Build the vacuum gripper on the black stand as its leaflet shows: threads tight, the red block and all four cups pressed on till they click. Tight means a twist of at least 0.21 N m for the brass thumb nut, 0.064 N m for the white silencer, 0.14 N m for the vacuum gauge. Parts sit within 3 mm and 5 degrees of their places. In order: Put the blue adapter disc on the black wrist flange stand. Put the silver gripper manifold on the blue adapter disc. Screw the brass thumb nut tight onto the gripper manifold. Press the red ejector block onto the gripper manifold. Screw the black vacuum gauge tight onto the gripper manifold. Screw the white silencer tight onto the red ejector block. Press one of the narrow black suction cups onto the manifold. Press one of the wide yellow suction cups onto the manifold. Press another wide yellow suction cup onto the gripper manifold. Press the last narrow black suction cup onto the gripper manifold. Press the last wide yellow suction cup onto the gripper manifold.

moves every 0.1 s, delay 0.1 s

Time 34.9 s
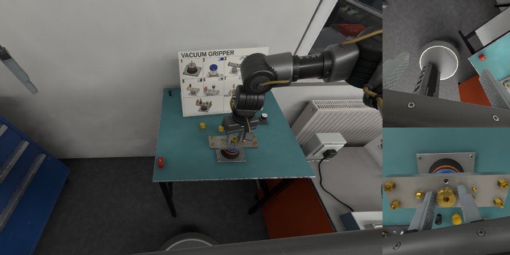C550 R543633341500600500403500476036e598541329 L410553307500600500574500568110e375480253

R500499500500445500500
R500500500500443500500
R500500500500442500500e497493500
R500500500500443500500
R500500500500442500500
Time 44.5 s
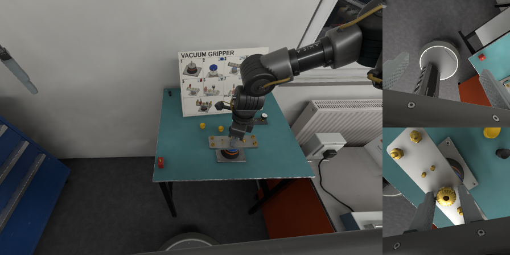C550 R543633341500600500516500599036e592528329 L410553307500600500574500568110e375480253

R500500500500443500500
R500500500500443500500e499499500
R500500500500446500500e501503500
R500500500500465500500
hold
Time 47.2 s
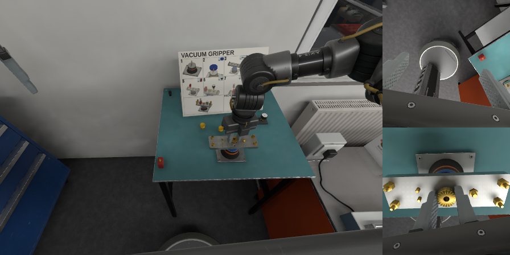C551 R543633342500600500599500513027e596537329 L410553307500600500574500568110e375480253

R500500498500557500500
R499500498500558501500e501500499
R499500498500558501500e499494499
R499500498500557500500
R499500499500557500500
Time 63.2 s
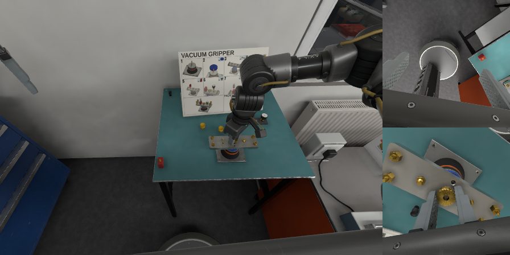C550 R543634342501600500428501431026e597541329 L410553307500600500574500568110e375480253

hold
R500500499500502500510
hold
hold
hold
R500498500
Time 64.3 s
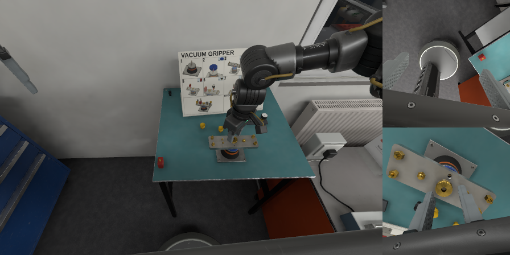C550 R541626341500600501427501432036e595532329 L410553307500600500574500567110e375480253

R449494490500482500500
R447502490499482500500
R447504490500482500500e447500506
R447507489500482500500e445501503
R448510489500481500500
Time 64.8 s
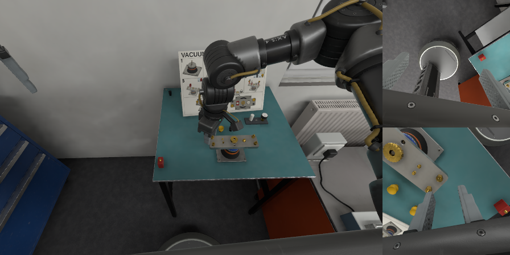C551 R514623336500600500452501412036e566530333 L410553307500600500574500568110e376480253

R449514489500481500500
R449515490500481501500
R449515490500482501500
R449515490500482500500
R452515490501483500500
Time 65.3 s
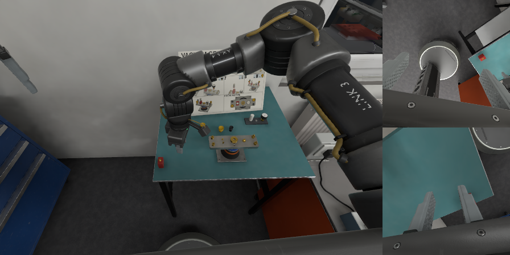C550 R488630330500600500483500402036e540536330 L410553307500600500574500568110e376480253

R457517491501484500500
R470518493500488501500
R482517496500493501500
R493511499500497501500
hold
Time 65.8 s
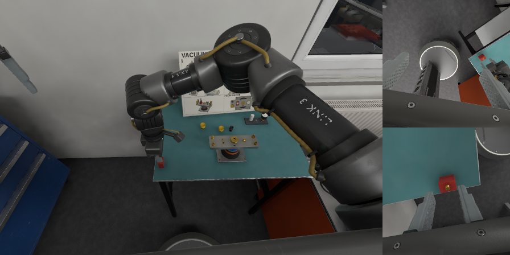C550 R471639327500600500504500400036e526542326 L410553307500600500574500568110e376480253

hold
hold
hold
R500508499500500500510
R500516499
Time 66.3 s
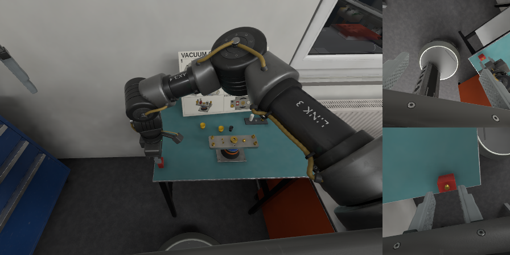C550 R471639327500600500504500400036e526542326 L410553307500600500574500568110e376480253

R500522499
R500521500
R500518499
R500513500
R500507499
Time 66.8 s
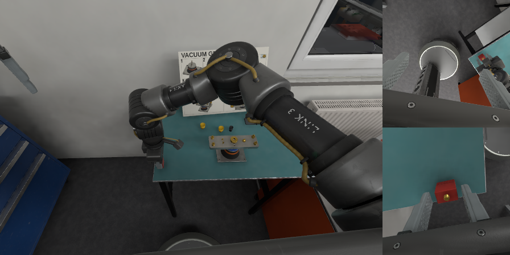C550 R471649327500600500504500400046e525550325 L410553307500600500574500568110e376480253

R500503500
hold
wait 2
R501500500500501500460
R501500500500501500460
R500500500500500500460
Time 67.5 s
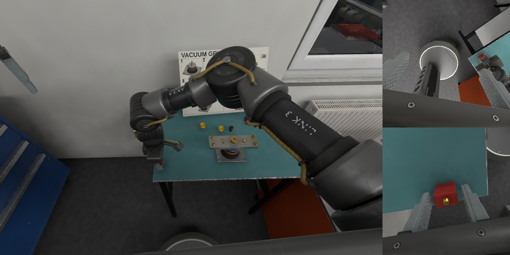C550 R471650327500600500504500400046e524551325 L410553307500600500574500568110e376480253

R500499500500500500460
R500500500500500500468
hold
R501493500
R504481501
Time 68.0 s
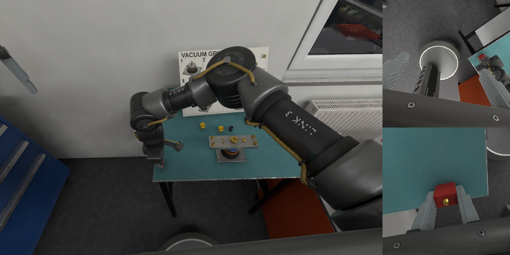C550 R471650327500600500504500400030e524551325 L410553307500600500574500568110e376480253

R513470503
R527467506
R539468509500500500500e539471513
R547471511e547472513
R550474511e548475510
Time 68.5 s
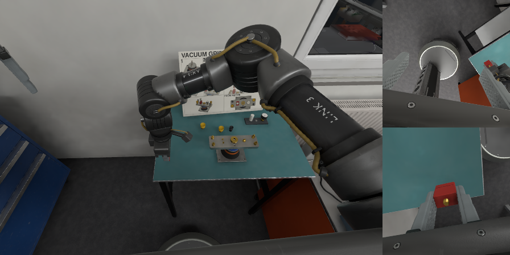C550 R481637329500600501504501400030e536541329 L410553307500600500574500568110e376480253

R550476511
R550477511
R550477511
R551480512
R552484512e550484496
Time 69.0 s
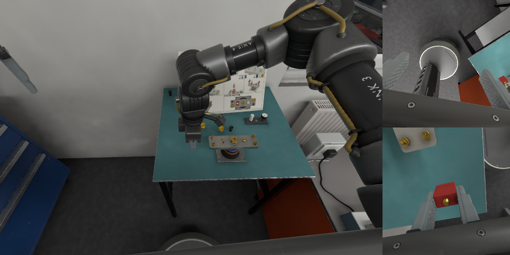C550 R505625335500600500504500400030e561530333 L410553307500600500574500568110e376480253

R552489512e548488494
R551495512500501499500e546493493
R541503510e536502495
R525512506e520507498
R510514502
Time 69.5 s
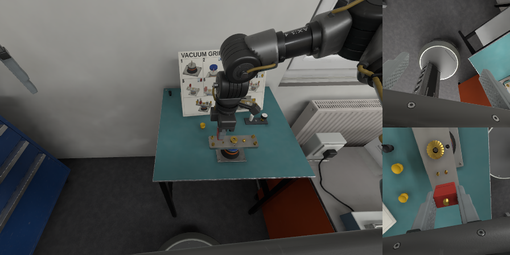C550 R530621341500600500503500400030e584526330 L410553307500600500574500568110e375480253

R502510501
R500504500
hold
hold
hold
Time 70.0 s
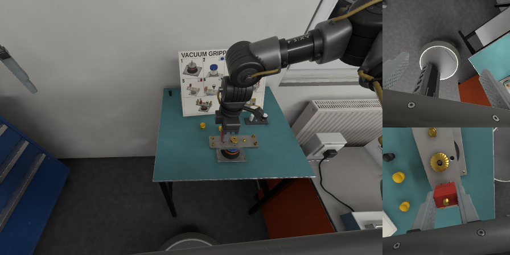C550 R533625341501600500503500400030e586528330 L410553307500600500574500568110e376480253

hold
hold
R500502500
R500504501
R500506501
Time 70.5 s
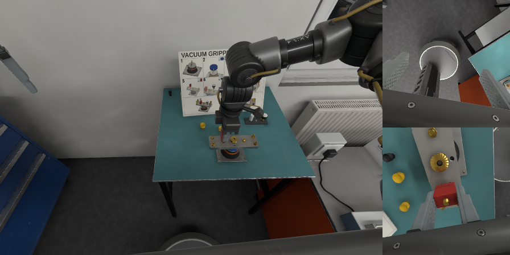C550 R533626341501600500503500400030e586529331 L410553307500600500574500568110e376480253

R500506500
R500506500
R500506500
R500506500
R500506500
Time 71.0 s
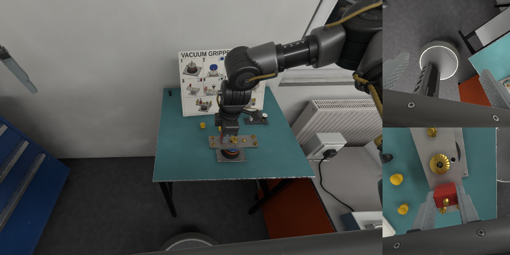C550 R533629341501600500503500400030e585531331 L410553307500600500574500568110e376480253

R500505500
R500504500
R500500500
hold
hold
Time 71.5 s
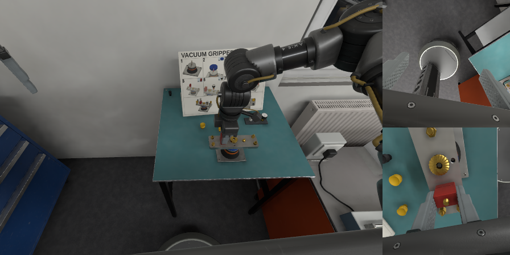C550 R533629341501600500503500400030e585532332 L410553307500600500574500568110e376480253

hold
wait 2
R500503500
R500506500
R500509500
R500512500
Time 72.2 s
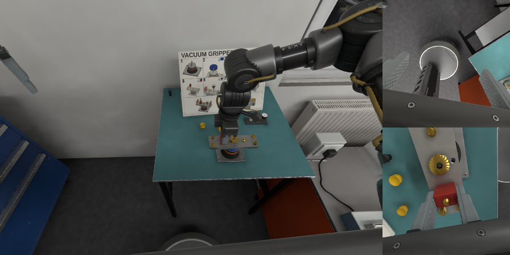C550 R533630342501600501503501400030e585532332 L410553307500600500574500568110e376480253

R501513500
hold
R500510500500500500500
R500506500
R500502500
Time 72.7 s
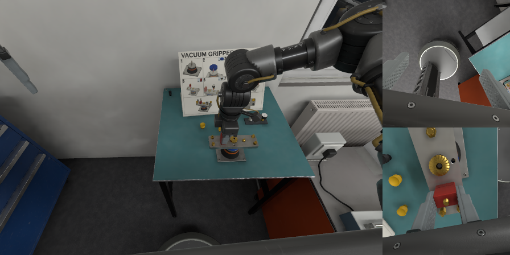C550 R533630342500600500503500400030e586533332 L410553307500600500574500567110e376480254

R500499500
R500498500
hold
hold
R500499499
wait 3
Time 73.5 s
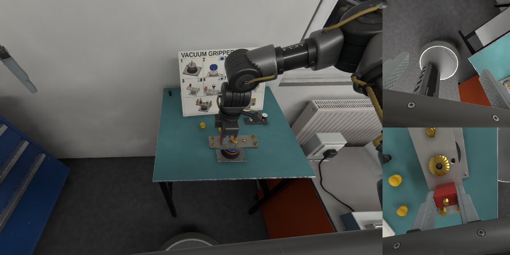C550 R533630341500600500503500400030e586532331 L410553307500600500574500568110e376480253

hold
hold
hold
hold
R500500499500500500515
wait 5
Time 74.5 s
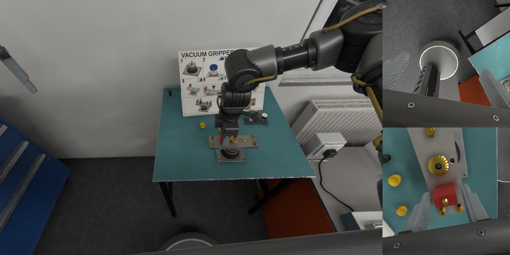C550 R533630341500600500503500400045e586532331 L410553307500600500574500568110e376480253

R500496501
R501484501500499500500
R504473503500494500500
R515472511500481500500
R527480520500468500500
R536493528500461500500e522490491
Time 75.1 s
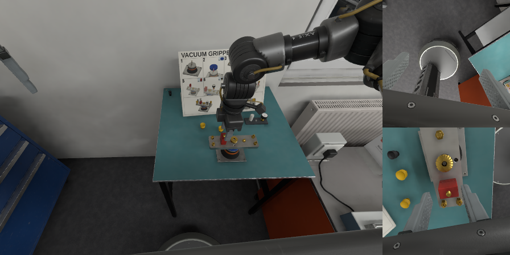C550 R535621343500600500514500401045e589526330 L410553307500600500574500568110e376480253

R539504530500459500500e519496493
R540511531500459500500e515501495
R540512531500459500500
R540511531500458500500e515511497
R539511531501459500500e515515498
